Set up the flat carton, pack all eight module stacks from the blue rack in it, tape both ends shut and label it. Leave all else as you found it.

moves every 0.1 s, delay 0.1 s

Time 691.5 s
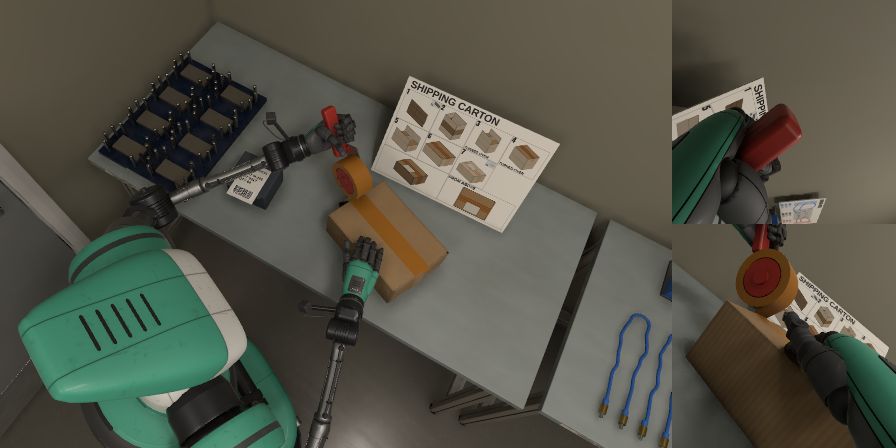C565 R536809364519579559523438575000t555604575i524612622m507614624r490610621l468605602e504812239 L531753431579446470453479414054t489529608i521460565m506461565r490466562l479462563e407794393

Ri493491503m495487503r493494501 L512502490502500502500t499495503i499497499m499497498
Ri496493502r496494501 L512503489501500502500
Ri501493503m501487503r500494502 L513504489501499503500t499502498i500498496m499498496
Ri506494503m506487503r506494503 L513505490500499502500t500502498i501499495m500499495
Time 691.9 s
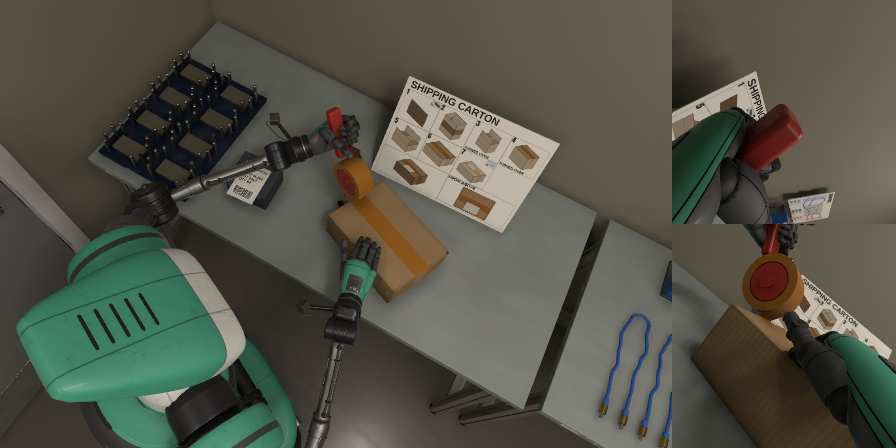C565 R534809364519579559522439576000t555604575i517612621m499614624r482610620l468605602e504811239 L533752428581452466454483413048t489522613i520459567m505460566r490466562l479462563e408793394

Ri507496502m507487503r508494503 L512506491499500501500
Ri507494503m507487503r508493503 L510507492
Ri507494503m507487503r507492503 L508508494496500499500t489500495i500498497m501499498
Rr505490502 Lt490499497
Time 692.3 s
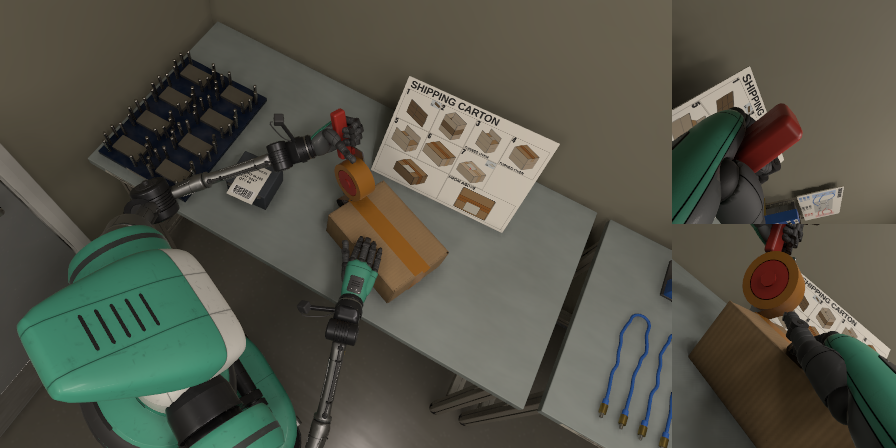C565 R535809364519579558522439576000t555604575i522613621m504615623r488611621l468605602e504811239 L535751426583457464454486412049t489524611i520459566m505460565r490466562l479462563e408791396

Ri502493503m502487503r501491502 Lt489498496i500499496m501498497
Ri498493503m498487503r497493502 Lt489498494i500499495m500498496
Ri494492503m495487503r493493502 L505508498t492502493
Ri492491503m493486503r493492502 L504507501494499497500t497505495i500500494m499499495
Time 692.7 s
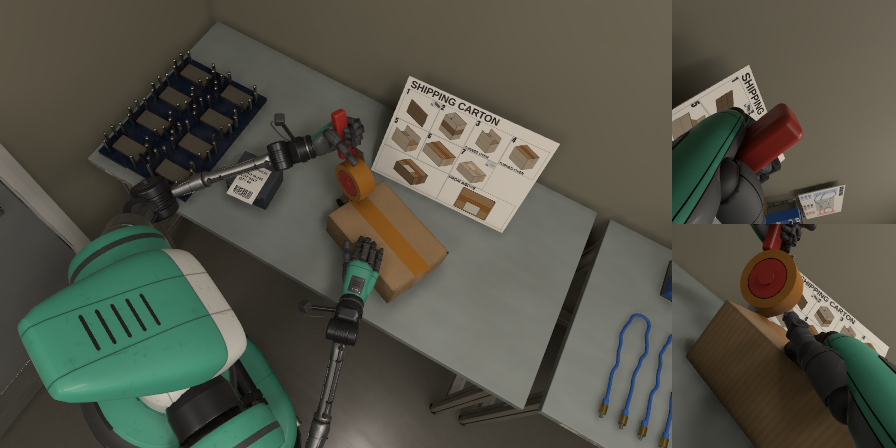C565 R536809364519579558523439575000t555604575i525612622m508615623r491611620l468605602e504812239 L536751425583458463454486412046t478520609i520459566m506460565r490466562l479462563e408790396

Ri492490503m494486503r493492502 L502505504
Ri496487504r496491502 L499503507494499497500
Ri500488504m501487503r500490503 L496500510494499497500
Ri505491504m506487503r505490503 L494497512495499497500
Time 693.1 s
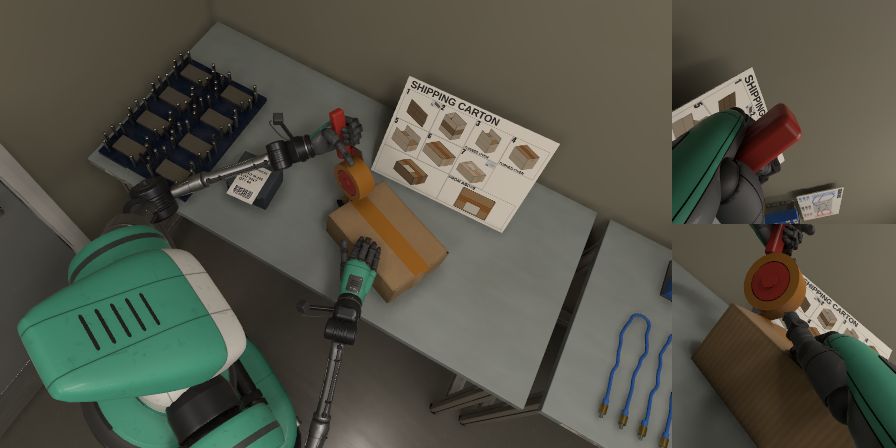C565 R534809364519579558522439576000t555604575i517612621m499615623r483610620l468605602e504812239 L535751427583456465454484413047t473522605i520460565m505461565r490466562l479462563e408791396

Ri507494503m507487503r508490503 L493494512496500497500
Ri507494503m507487503r508491503 L493494512497500498500
Ri507494503m507487503r507491503 L493493512497500498500
Ri504493503m504488503r504491503 L493493512497500498500
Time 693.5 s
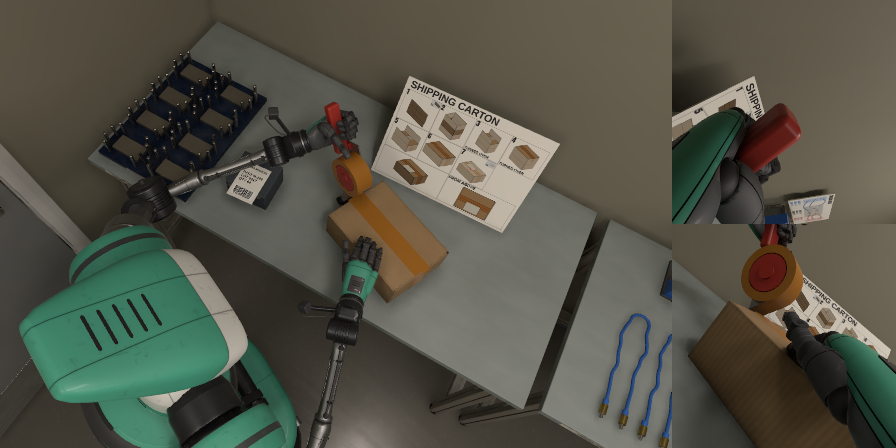C565 R536809364519579558522439576000t555604575i523613621m506615623r489611620l468605602e504811239 L532750431581452467454482413047t473522605i520460565m505461565r490466562l479462563e406790396

Ri500492503m500488503r499490503 L493493512497500498500
Ri495490504m496488503r495489504 L493494511497500498500
Ri492488504m493488503r493488503 L493494511497500498500
Ri492489504m493488503r494488503 L493494511497500499500
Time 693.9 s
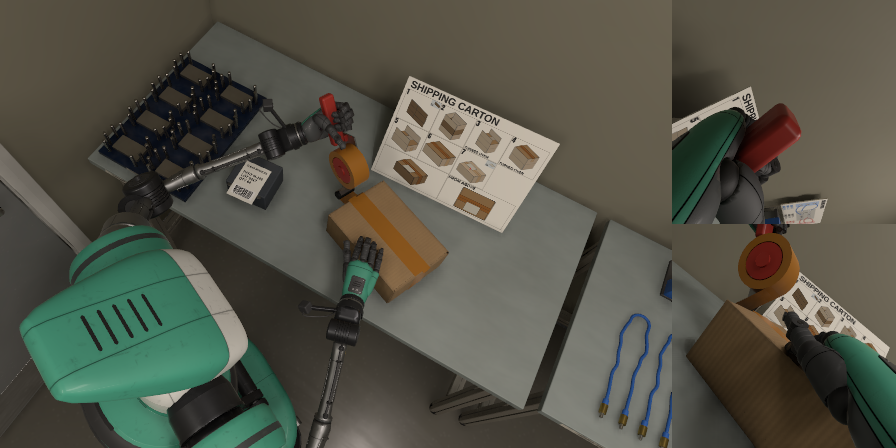C565 R536809364519579558523439575000t555604575i525613621m507615623r491611620l468605602e504812239 L529747435580448468453480414047t473522605i520460565m505461565r490466562l479462563e404788398

Ri493487504m494488503r494489503 L494494510497500499500
Ri497487504m498489503r497489503 L497496507
Ri501487505m502489503r502489503 L499498505
Ri506488505m507489503r506489503 L501499502499500500500
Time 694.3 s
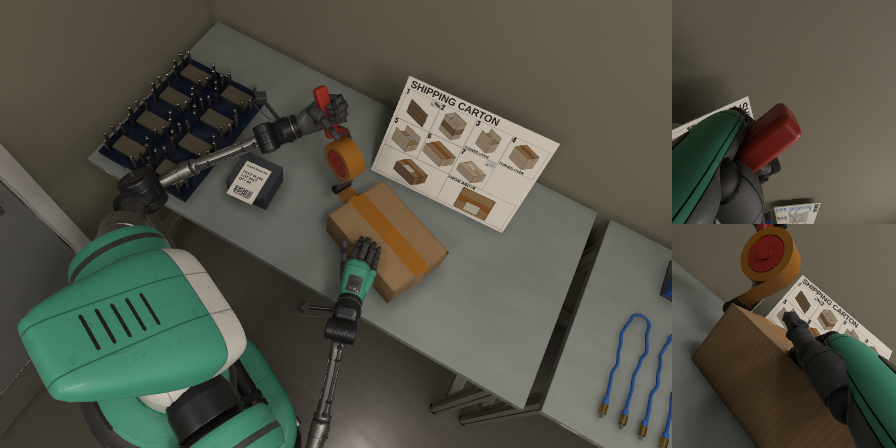C565 R534809364519579559522439576000t555604575i517612621m499614623r483610621l468605602e504811239 L525744439578446470453479415047t473522605i520460565m505461565r490466562l479462563e402785399

Ri507489504m507489503r508489503
Ri506488505m507489503r508489503
Ri506489504m506489503r506490502 L502500501
Ri503492503m504489503r503490502 L501502502498500499500
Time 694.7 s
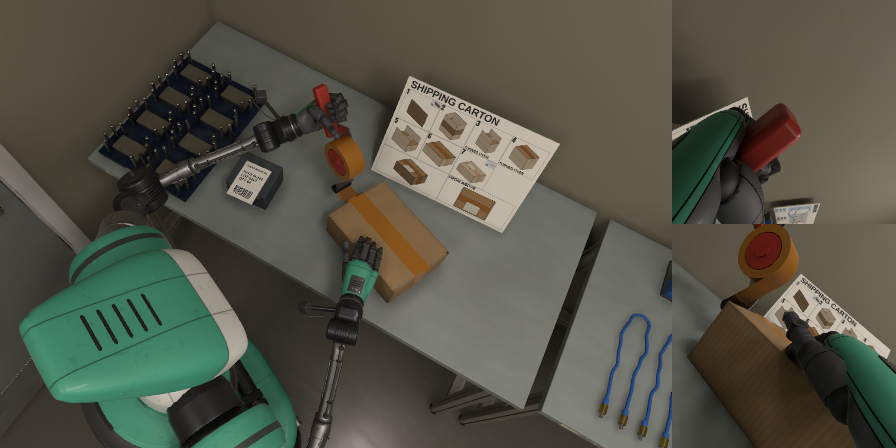C565 R536809364519579559522438576000t555604575i523611622m506614624r490609621l468605602e504811239 L525744440578445470453479415047t473522605i520460565m505461565r490466562l479462563e402785399

Ri500490504m500489503r499491502 L499504503496500498500
Ri495488504m496489503r495491503 L498508505494500497500
Ri492489504m493488503r493490503 L497509506493500495500
Ri492487504m493487503r493490503 L498510506492500494500
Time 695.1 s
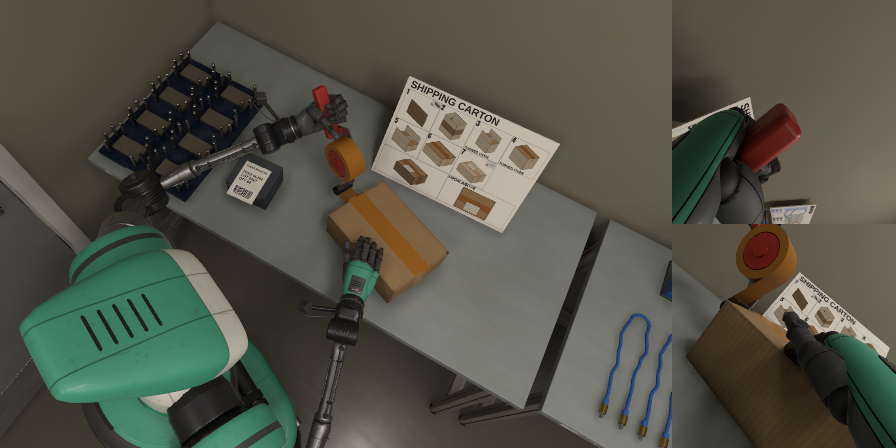C565 R536809364519579559523438575000t555604575i524612622m506615624r490610620l468605602e504812239 L524745441577442472452477415047t473522605i520460565m505461565r490466562l479462563e402787398

Ri494488504m494486503r495489503 L500510504491500494500
Ri498487504m498486503r498490503 L501510503492500495500
Ri502487505m503487503r502491503 L501512502493500496500
Ri506487505m507487503r507491503 L502509501493499496500
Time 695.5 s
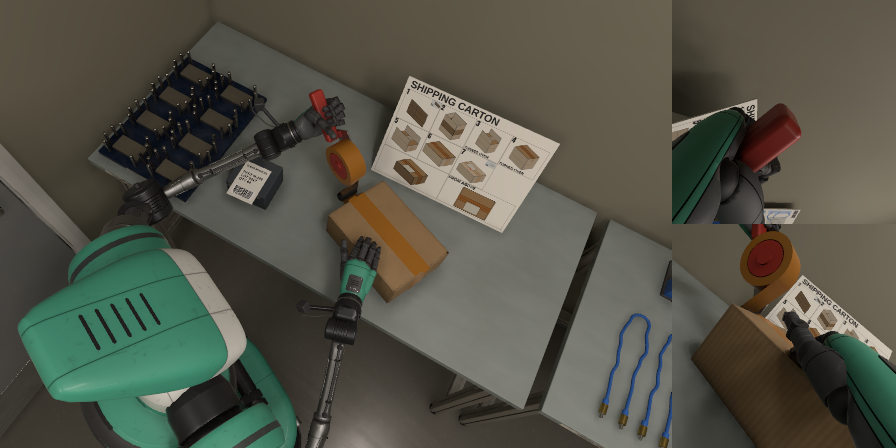C565 R534809364519579559522438576000t555604575i517611622m499614624r483609621l468605602e504811239 L523749443572434479450472418047t473522605i520460565m505461565r490466562l479462563e404792394

Ri507488505m507487503r508492503 L504505498493499496500
Ri506488505m507487503r508492503 L506501496
Ri505488504m506487503r506492502 L506498495500500500500
Ri502488504m503487503r502492502 L507498493501501502500
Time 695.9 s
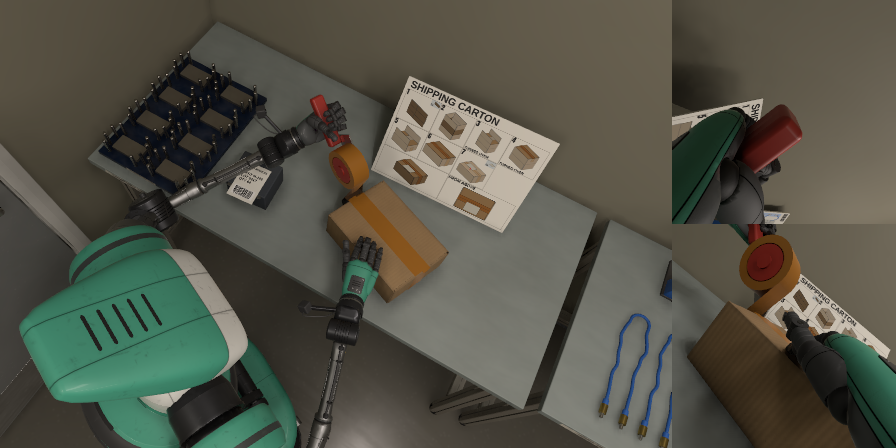C565 R536809364519579559522438576000t555604575i524611622m506614624r490610621l468605602e504811239 L523752442569429484449469419047t473522605i520460565m505461565r489466562l478462563e407797390

Ri499487504m499487503r498495501 L508497493502500502500
Ri495491503m495487503r494495501 L507497493502500502500
Ri492494502m493487503r493496501 L507498492501500502500
Ri492495502m493487503r493495501 L507498492501500502500
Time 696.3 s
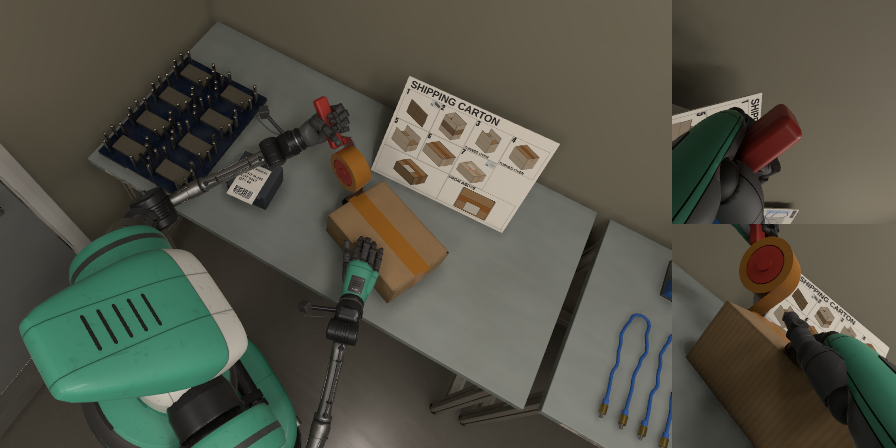C565 R535809364519579559523438575000t555604575i524612622m506614624r489610620l468605602e504812239 L525751439572433479450472418047t473522605i520460565m505461565r489466562l478462563e407796391

Ri494494502m495486503r494494501 L508498493502500502500
Ri498494502m498487503r498492502 L508498494502500502500
Ri503491504m503487503r503491503 L508498494502500502500
Ri507489505m507487503r507492503 L508498494501500502500
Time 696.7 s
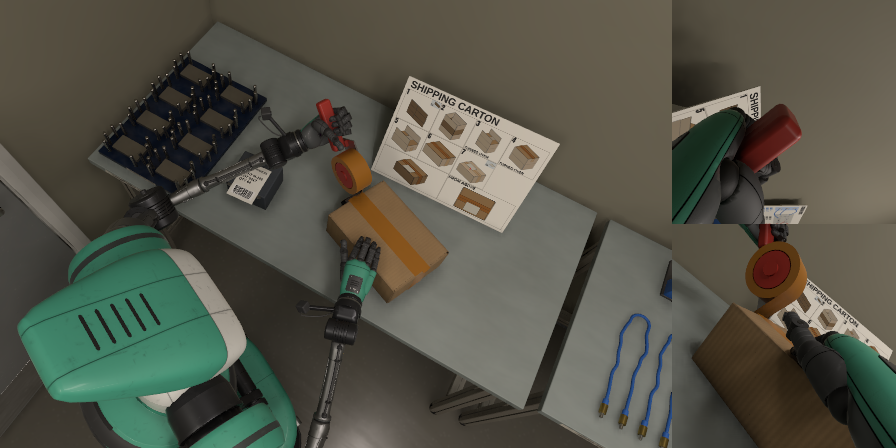C565 R534809364519579558522439576000t555604575i516613621m499615623r482611620l468605602e504811239 L527750436574437476451475417047t473522605i520460565m505461565r489466562l478462563e407795392

Ri507489505m507487503r508494503 L508498493501500503500
Ri506488505m507488503r508494503 L508499493502500503500
Ri505488505m506488503r506494503 L508499493502500502500
Ri503488505m503489503r503493503 L508499494501500502500
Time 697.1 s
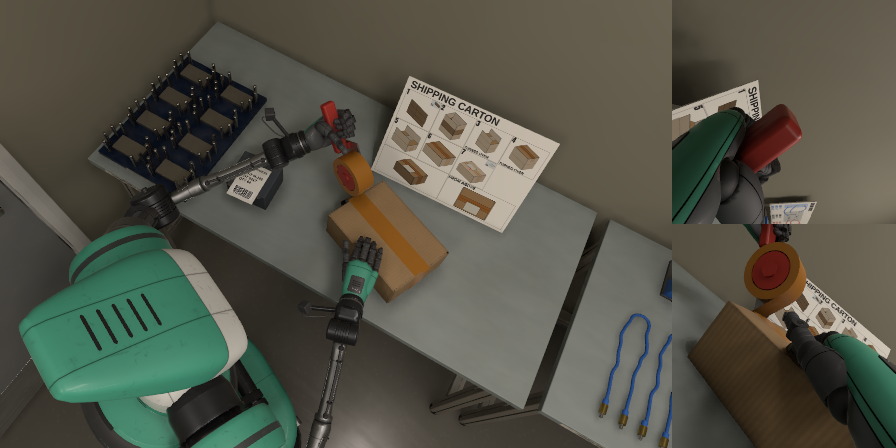C565 R535809364519579559522439576000t555604575i523612622m505614623r489611621l468605602e504811239 L530750433577442473452476416047t473522605i520460565m505461565r489466562l478462563e408794393

Ri499488504m499489503r498492502 L507498494501500502500
Ri495488504m494489503r493495501 L507498494501500501500
Ri493490504m493489503r492497500 L507498494501500501500
Ri493493503m493489503r493497500 L508498493501500502500
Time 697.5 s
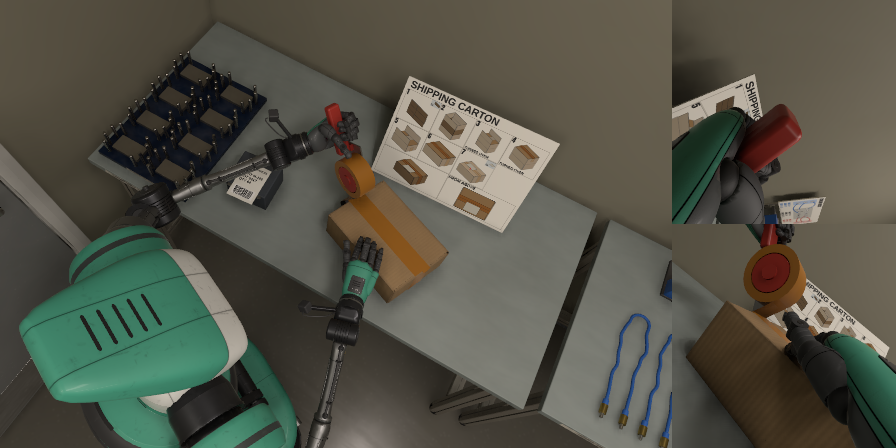C565 R536809364519579559523438575000t555604575i524611622m507614624r490611621l468605602e504812239 L532749430579446470453479414047t473522605i520460565m505461565r489466562l478462563e409794393

Ri495494502m495489503r495496500 L508499493501500502500
Ri499493503m499488503r498495501 L508499492501500502500
Ri503489504m503488503r503493502 L508499493501500502500
Ri507487505m507487503r507492503 L509500493501499502500
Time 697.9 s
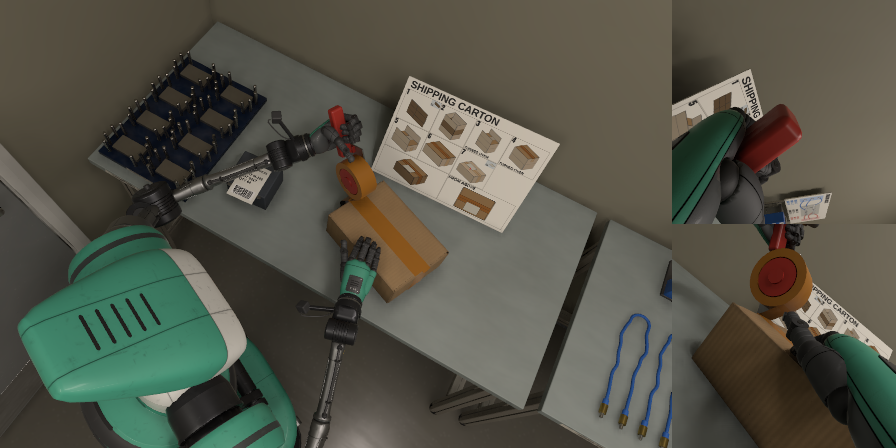C565 R534809364519579558522439576000t555604575i517613621m499616623r483611619l468605602e504811239 L534749427581451467453482413047t473522605i520460565m505461565r489466562l478462563e409793394

Ri507487505m507487503r508494503 L509500493501499502500
Ri507491504m507487503r508495503 L509501492500500502500
Ri506494503m505487503 L509502492500500501500
Ri503494502m503487503r502493503 L509503492500500501500
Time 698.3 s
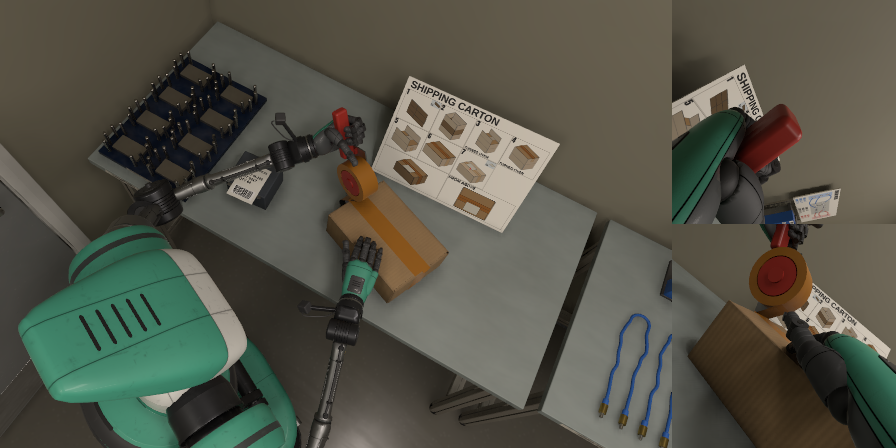C565 R536809364519579558523439576000t555604575i524613621m506615623r490611620l468605602e504811239 L537748424583457465455485412047t473522605i520460565m505461565r489466562l478462563e410792395

Ri499492503m499488503r497491503 L509504491500500501500
Ri495490504m495488503r493491503 L510504491500500501500
Ri492489504m493488503r493493502 L511504492500500501500
Ri493490504m493488503r493494501 L511505493499499501500
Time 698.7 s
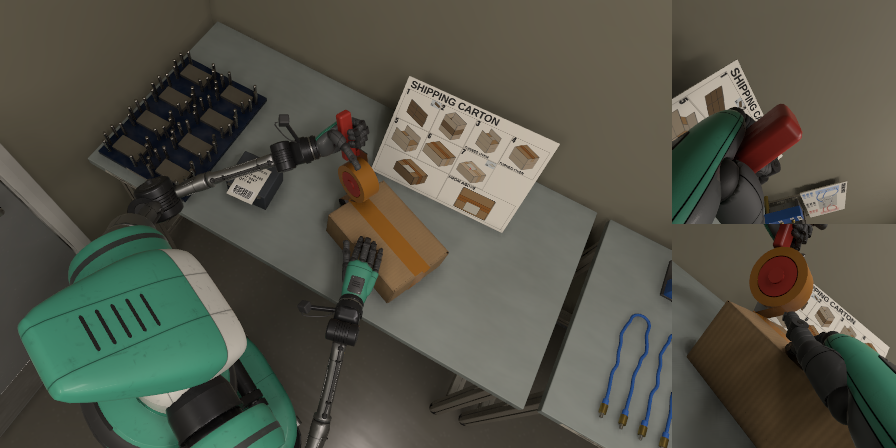C565 R535809364519579558523439575000t555604575i523612621m505615623r489611621l468605602e503812239 L539747421584462462455488412047t473522605i520460565m505461565r489466562l479462563e411790396

Ri495489504 L509505494498499500500
Ri500489504m500488503r499494501 L508505495497499500500
Ri504490504m505489503r503493502
Ri507488505m508489503r507492502
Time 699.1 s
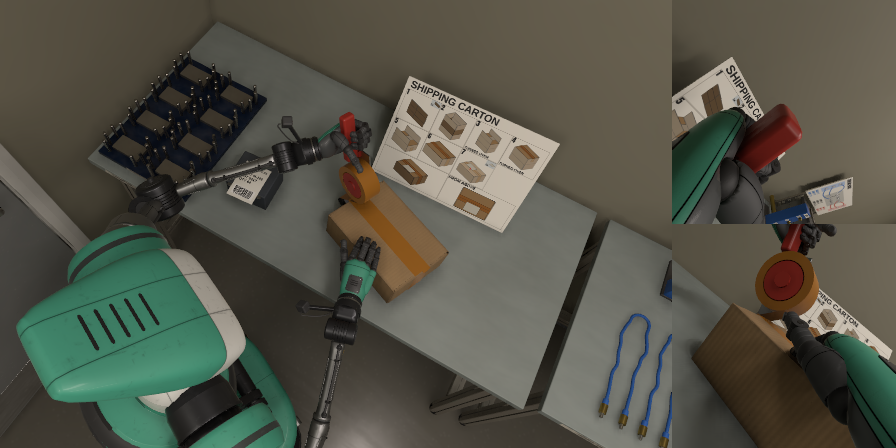C565 R534809364519579558522439576000t555604575i517612621m499615623r482611620l468605602e504811239 L540747419585466461455490411047t473522605i520460565m505461565r489466562l479462563e412789397

Ri507488505m507489503r508491503 L505506499496500498500
Ri506488505m507489503r508490503
Ri504487505
Ri502487505m502489503r501490503
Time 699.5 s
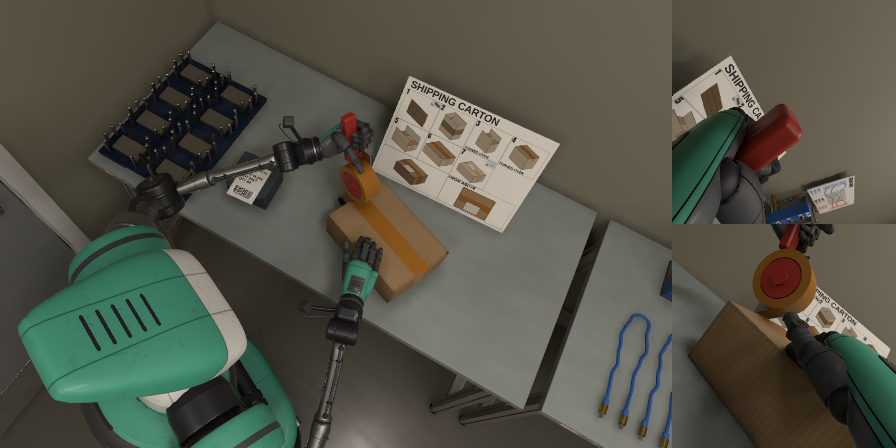C565 R535809364519579558522439576000t555604575i523613621m506615623r490611620l468605602e504811239 L541747419586467460455490411047t473522605i520460565m505461565r489466562l479462563e412789398

Ri498487505m499489503r497490504 L503506500
Ri495488504m495489503r493490504 L501505503494499497500
Ri493488504m493489503r493489503 L498504506494499496500
Ri493487504m493489503r494489503 L496503509494499496500
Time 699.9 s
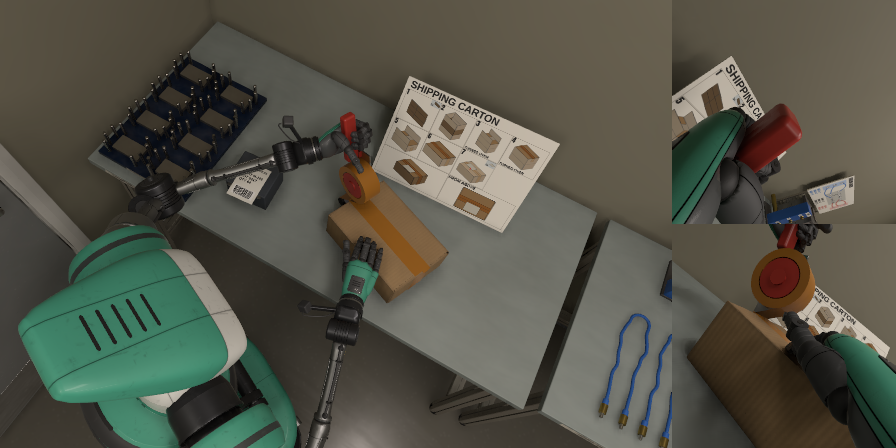C565 R535809364519579559523439575000t555604575i524612622m506614623r490610621l468605602e504812239 L541747419586467460455490411047t473522605i520461565m505461565r489466562l479462563e412789397

Ri496488504m496489503r495491502 L495500511494499496500
Ri500488504m500489503r499491502 L494497513494500497500
Ri504488505m504489503r503491502 L493496513496500498500
Ri507489505m507489503r506491502 L492496513497500498500
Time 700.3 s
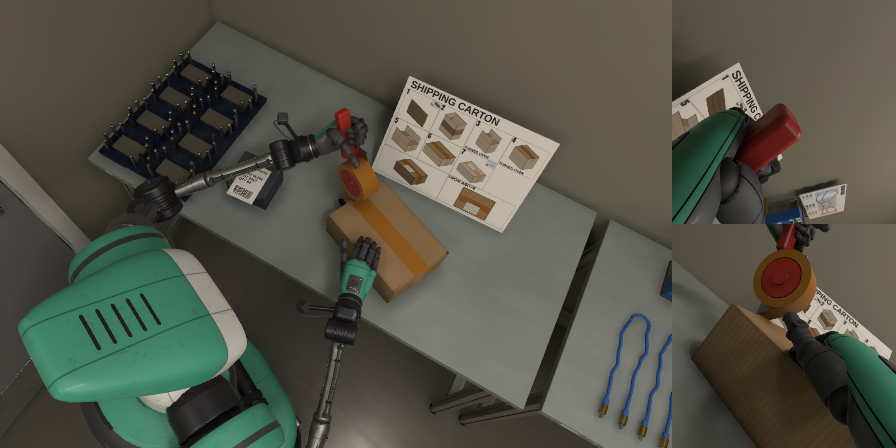C565 R534809364519579559522439576000t555604575i517612621m499614623r483610621l468605602e504811239 L538747423584461463455487412047t473522605i520461565m505461565r489466562l478462563e410790397

Ri507490504m507488503r508491502 L492497512496499498500
Ri506488505m507488503r507490503 L493496513496500498500
Ri504489504 L493497512497500498500
Ri501491504m502487503r500491503 L493496513497500498500
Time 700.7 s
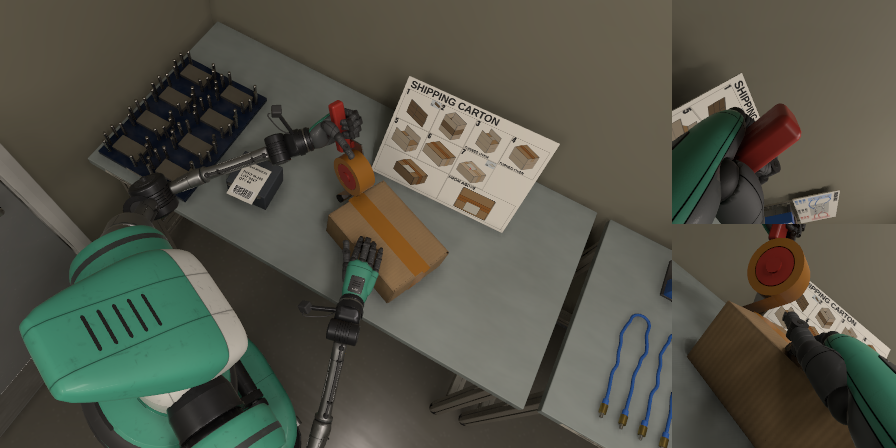C565 R536809364519579558522439576000t555604575i524612622m506614624r490610620l468605602e504811239 L534745427583456465455484412047t473522605i520461565m505461565r489466562l478462563e407788398

Ri497488504m497487503r495490503 L493496513497500498500
Ri493487504m494487503r493490503 L493495512496500498500
Ri492490503m493487503r493490503 L493497511
Ri493493502m494487503r494490503 L495497508498500499500
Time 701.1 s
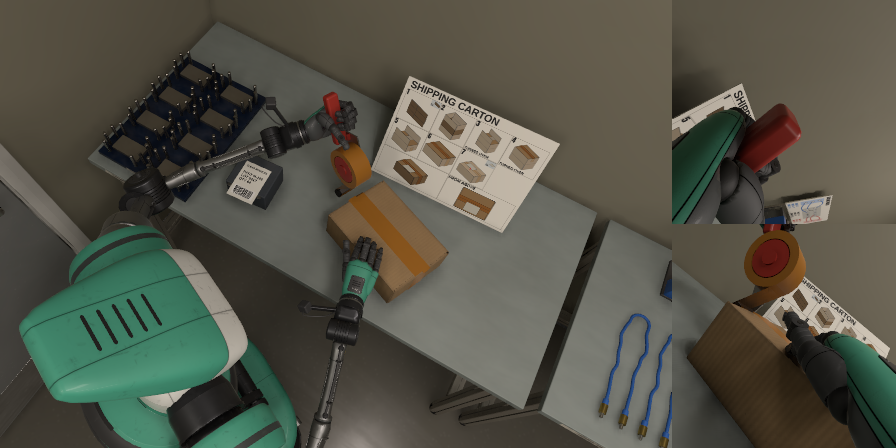C565 R535808364519579559523438575000t555604575i522611622m504614624r488609621l468605602e504812239 L530743433581452467454482413047t473522605i520461565m505461565r489466562l478462563e405786399

Ri496496501r496491503 L498498505498500499500
Ri500499501m501487503r500492502 L501499502
Ri506501500m506488503r505493502
Ri508503499m507487503r508493502
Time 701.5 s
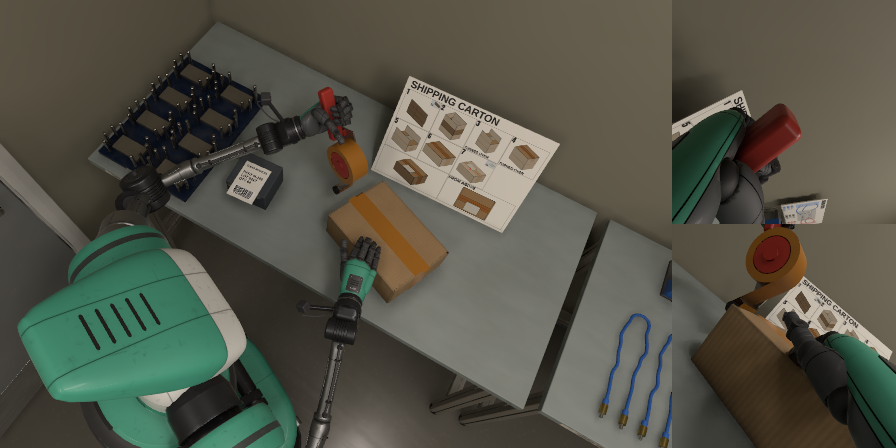C565 R534809364519579559521438576000t555604575i517611622m499613624r483609621l468605602e504811239 L528742435580450468454481413047t473522605i520461565m505461565r489466562l478462563e404785400

Ri508501500m507487503r508492502
Ri507500500m507486503r507491502
Ri504498501m504486503r503491502
Ri500495502m501487503r499490503 L501500502
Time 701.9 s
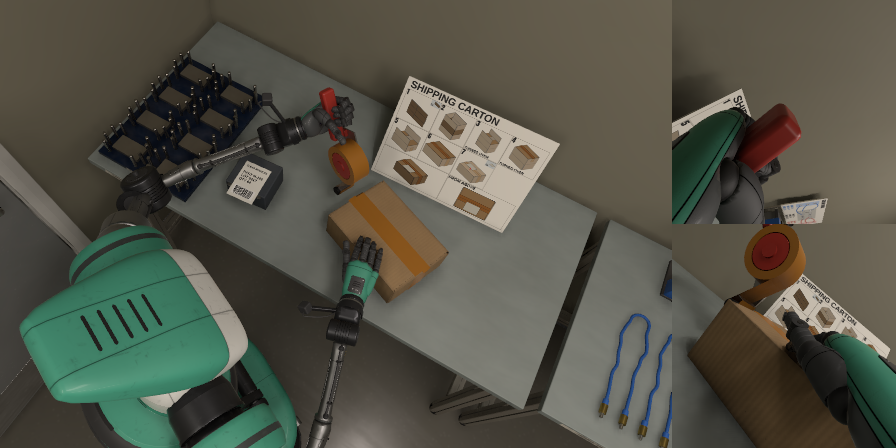C565 R536809363519579558522439576000t555604575i525614621m507615623r491611620l468605602e504811239 L529742435580450468454481413047t473522605i520461565m505461565r489466562l478462563e404785400

Ri495493503m497487503r494488503
Ri492491503m494487503r493487504
Ri492491503m493487503r494487504
Ri493490503m494488503r494488504
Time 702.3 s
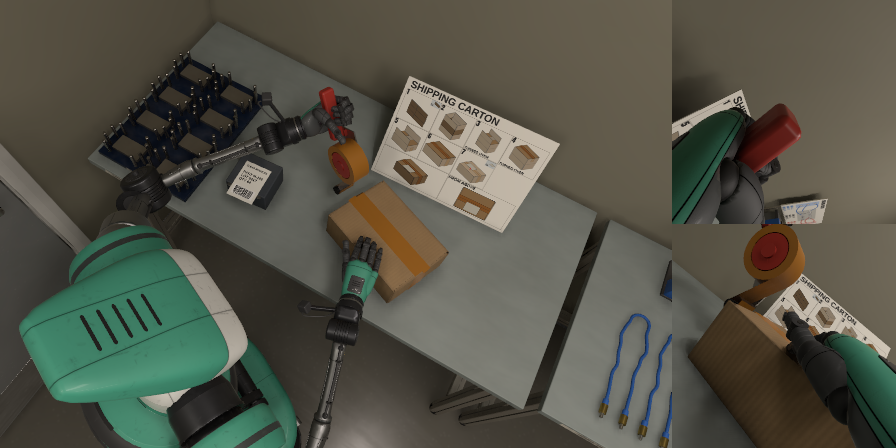C565 R535809364519579558523439576000t555604575i522613621m504615623r487610620l468605602e504812239 L528742435580450468454481413047t473522605i520461565m505461565r489466562l478462563e404785400

Ri497493503m498489503r497489503 L503501500500500501500
R503512498i501495502m502489503r501490503 L504500495502501503500
R504508497495501503500i506497502m507490503r506490503 L506499489504502506500
R503502497497501502500i507498501m507490503r508490503 L506499483507502509500
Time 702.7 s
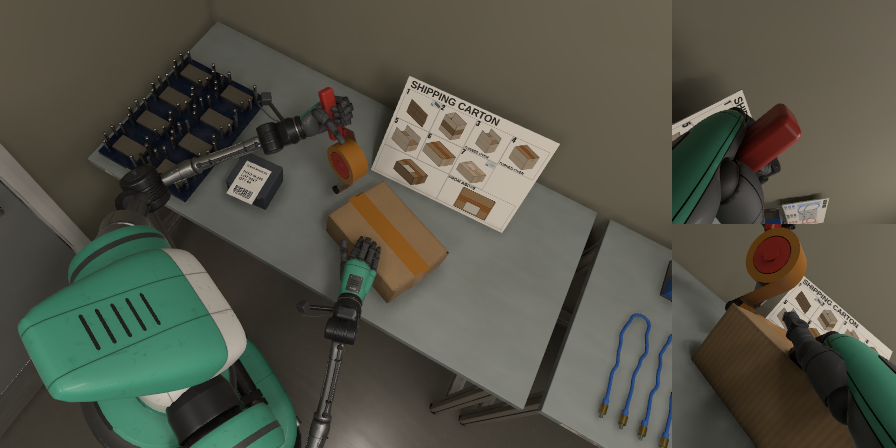C565 R534808364519579558521439576000t555604575i517611622m499614623r483609621l468605602e504811239 L528742435581452467454482413047t473523605i520461565m505461565r489466562l478462563e403784400

R501497495498501502500i508499501m507490503r508492502 L505499479509503510500
R500491494499500501500i506500500m506490503r506494501 L504498477509504511500
R499487493500500501500i503505498m503493502r502499499 L502497477510504511500
R501481489501501500500i497503499m498499501r496506498 L501499478510503512500e488464512
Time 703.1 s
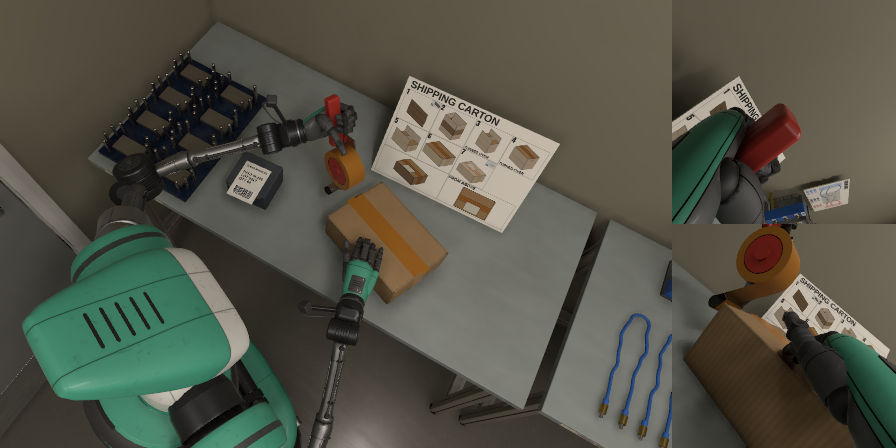C565 R535806363518580558522439576000t555604575i526608623m508607626r493603623l468605602e505811238 L531743427585467458452486413047t473523605i520461565m505461565r489466562l478462563e400776404

R504479484501503500500i495501500m495506499r495507498 L500500478510503512500
R509479477m495507498r495505499 L498500479510504512500
R511480473500502500500i497499500m497505498 L496500479510506511500
R513482470500502500500l500499500 L495501480510506511500
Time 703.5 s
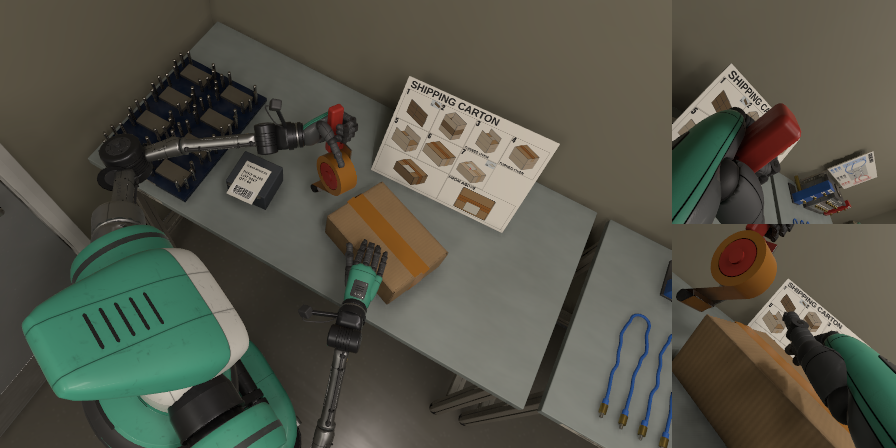C565 R536799358520579558524438575000t555604575i523611622m506607627r489608621l467604602e506810234 L532743419586484452450490414047t473522605i520461564m505461565r489466562l478462563e396762408

R513484470499502500500m500501499l500499500 L496503480510506511500
R514485470499502500500i500503499 L496504481510506512500e495467501
R514485472500502500500l500498501e504488477 L496504480510506512500
R511487477 L495505480510506511500
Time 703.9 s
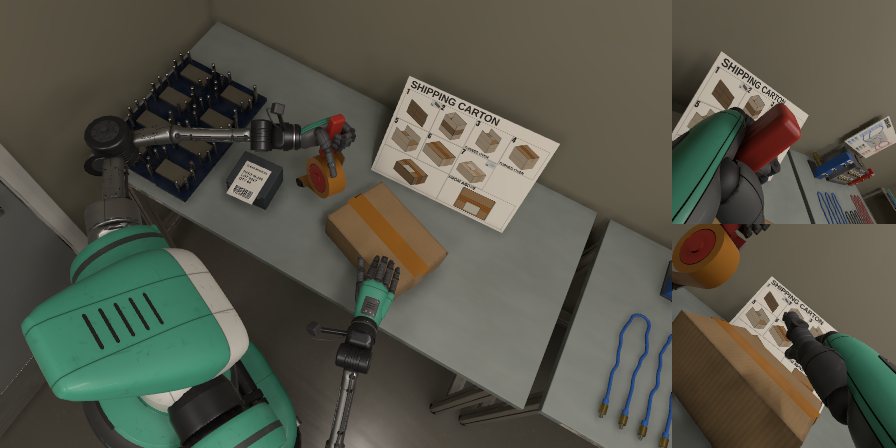C565 R543791344522579557526439574000t555604575i521607624m504611625r487609621l468604602e509805224 L530746410582507443444494418047t473523605i520461564m505461564r489466562l479462563e392748410

R508491484500501500500 L495508479510507511500
R504495492l500499501 L494506481510507511500
R501498497 L493506482510508512500e500492500
Rl500501500 L492506483509508511500
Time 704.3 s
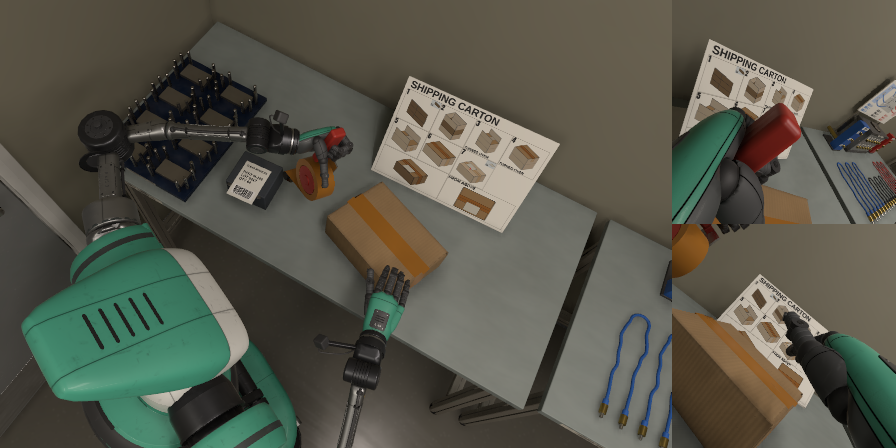C565 R546787337523579557527438574000t555604575i521610622m504611625r487609621l468602603e510802218 L527749402575526439437497422047t473523604i520461564m505461564r489466562l478462563e391744409

Rl499503498 L492506485509509511500
L490509485509509511500
R500500500 L489509485509509511500
L489510486509509511500
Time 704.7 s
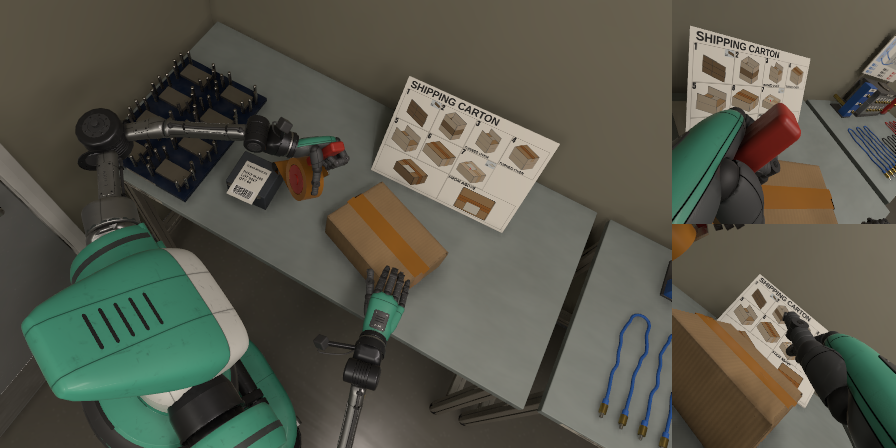C565 R546787337523579557527438574000t555604575i521610622m504611625r487609621l468602603e510801218 L523753395562543435429496430047t473523604i520461564m505461564r489466562l479462563e391742409

Rl500503498 L489510486509509511500
L490510486509509511500
L490510486509509511500
L490510487509510511500
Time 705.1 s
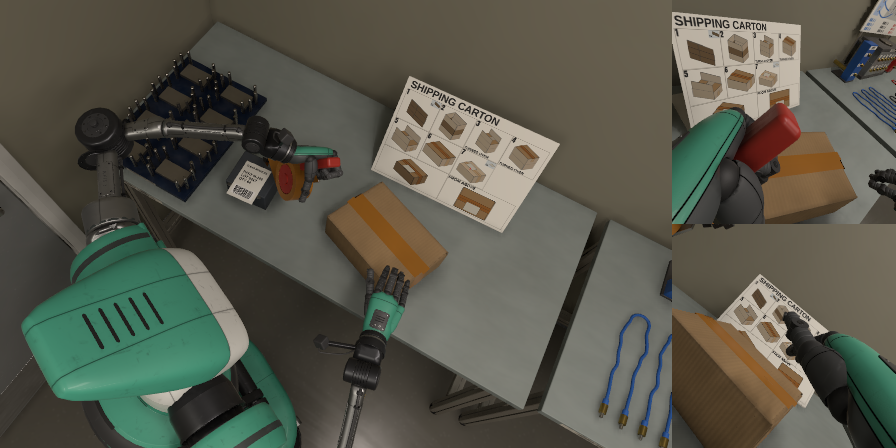C565 R546787337523579557527438574000t555604575i521610622m504611625r487609621l468601604e510801218 L518759389547558434421494439047t473523604i520461564m505461564r489466562l479462563e391742409

L489511487508510511500
L488511487508511511500
L489510488507510510500
L493505493505507507500
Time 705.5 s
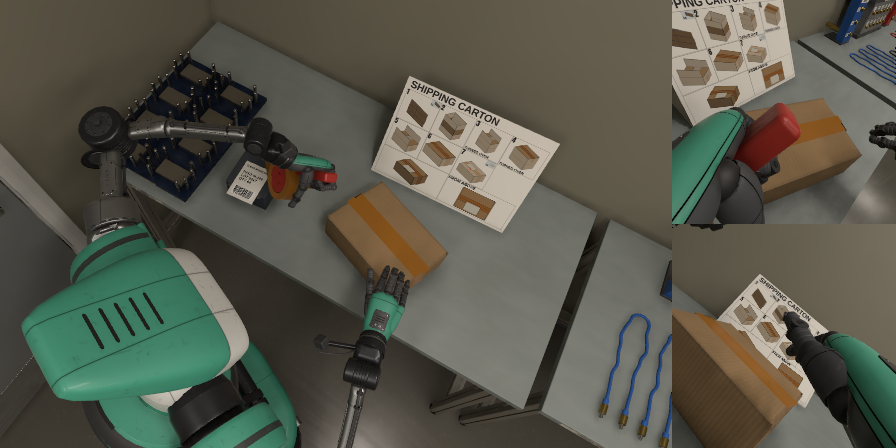C565 R546787337523579557527438574000t555604575i521610622m504611625r487609621l468601604e510801218 L514764385531569435415489448047t473523604i520461564m505461564r489466562l479462563e393741410

L497501497
hold
L500499500502500501500
L500499500503500501500
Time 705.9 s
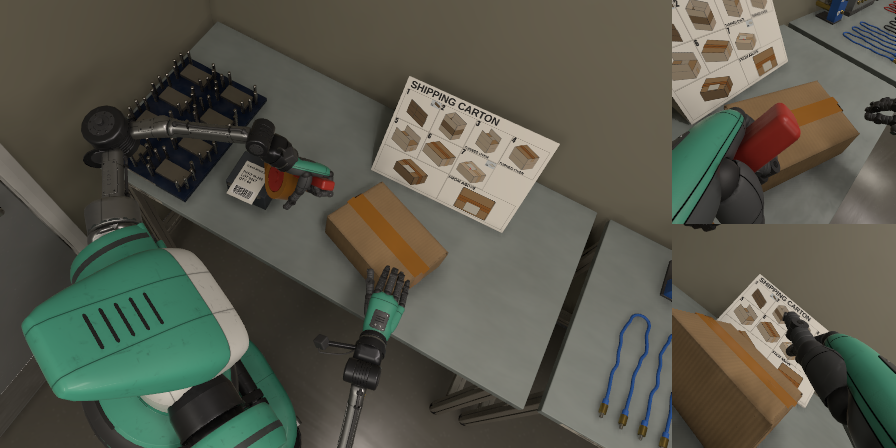C565 R546787337523579557527438574000t555604575i521610622m504611625r487609621l468601604e510801218 L511766382521574436412485454047t473523604i520461564m505461564r489466562l479462563e395741410

hold
L499499500502500502500
hold
hold
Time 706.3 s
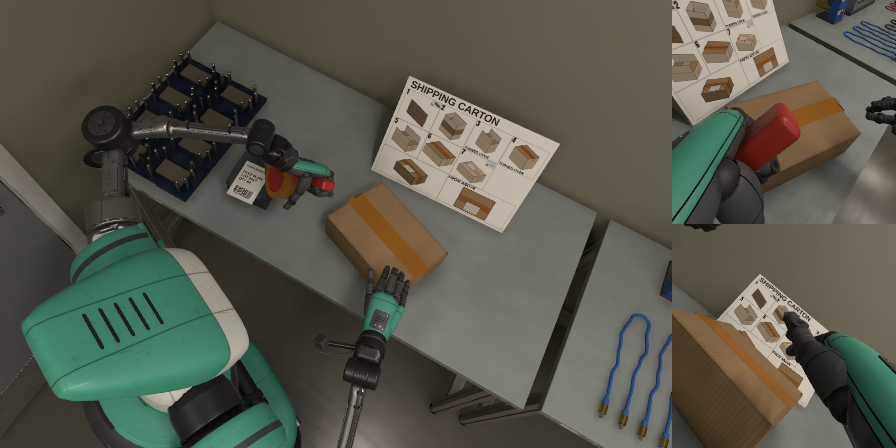C565 R546787337523579557527438574000t555604575i521610622m504611625r487609621l468601604e510801218 L511766382521575437412486454047t473523604i520461564m505461564r489466562l479462563e395741410

L500498500502500501500
hold
L497501497503502503500
L492507492506506507500
L489512489507509510500
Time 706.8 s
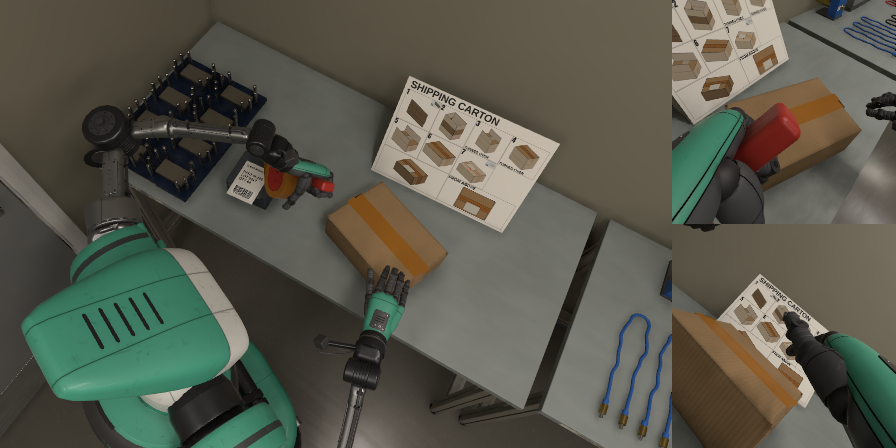C565 R546787337523579557527438574000t555604575i521610622m504611625r487609621l468602604e510801218 L510767382520576438412485455047t473522605i520461564m505461564r489466562l479462563e395741410

L488513488508510511500
L488513489508510511500e508495502
L488513489508511510500
L488513489507512510500
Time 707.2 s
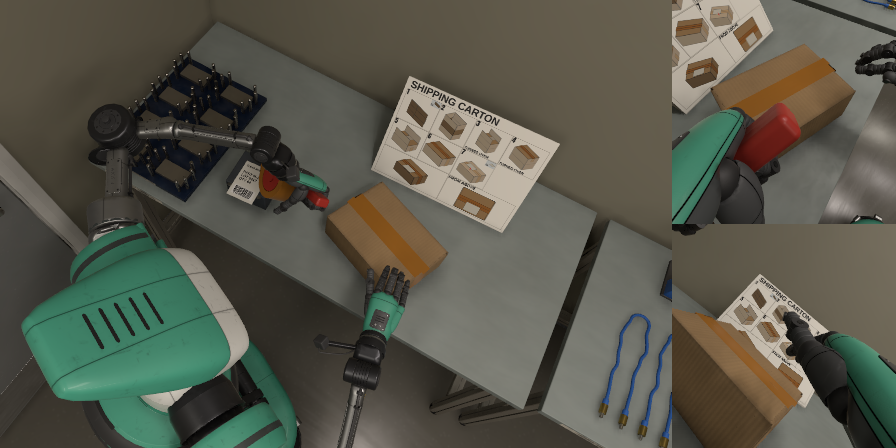C565 R546787337523579557527438574000t555604575i521610622m504611625r487609621l468602604e510801218 L504773377499583444409476466047t473523604i520461564m505461564r489466562l479462563e398740411

L489513489506512511500
L489512490507511511500
L489513490507511510500
L488513490507511510500
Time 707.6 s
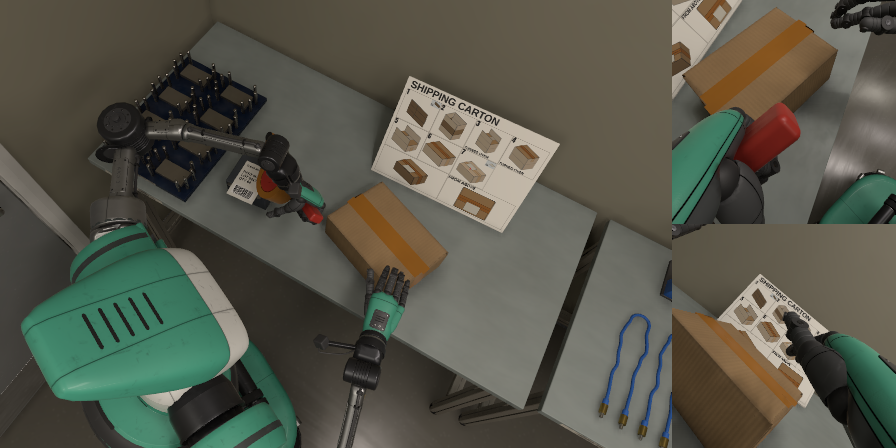C565 R546787337523579557527438574000t555604575i521610622m504611625r487609621l468602603e510801218 L499779373479585452408466480047t473523604i520461564m505461564r489466562l479462563e403739411

L488514491507511510500
L489513491507511510500
L489513491507512510500e514496501
L489513490507512510500
